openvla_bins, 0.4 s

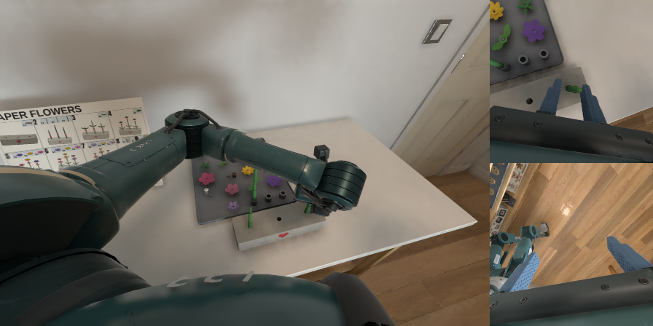R 575 246 45, 0 72 70, 90 30 -31, 110. L 178 95 501, 13 29 95, 97 18 -18, 32. Base. Head 26 44. Camera 1356, 0 -72 -70

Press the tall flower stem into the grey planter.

128 128 128 128 128 128 255 109 112 56 128 111 111 73 128 128 128 128 128
